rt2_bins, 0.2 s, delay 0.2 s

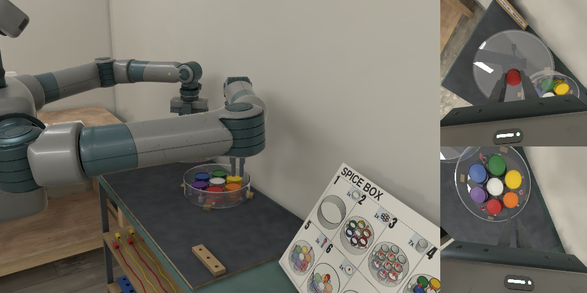R 669 -117 129, 4 0 -100, 79 -62 3, 13. L 664 185 125, 0 0 -100, 77 -64 0, 36. Base. Camera 5 -1057 646, 50 79 -35, 85 -53 2

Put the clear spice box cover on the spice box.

0 98 106 128 127 129 128 116 127 90 128 128 128 128 208 128 128 128
